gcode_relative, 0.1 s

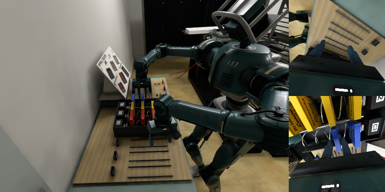R 493 -199 142, 0 0 -100, 98 -22 0, 27. L 497 186 148, 3 -6 -100, 100 4 2, 72. Base. Camera 640 605 678, -16 -82 -55, -97 22 -5

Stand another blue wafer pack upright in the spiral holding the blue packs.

T1 G91 G1 X-5.9 Y-13.7 Z8.4
T2 G91 G1 X0.0 Y0.0 Z0.0 A0.0 B0.0 C0.0 S71.8
